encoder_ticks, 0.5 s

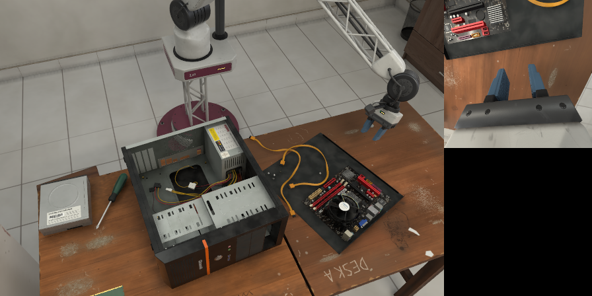R joints -25 36 18 65 -28 66 -72, 1019 372 96, 15 -41 -90, -94 -34 0, 38. Camera 1664 -393 1034, -61 21 -76, 32 95 0
1765,2453,2256,2786,1724,2803,1228,38

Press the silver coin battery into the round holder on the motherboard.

1678,2445,2249,2855,1602,2857,1373,30
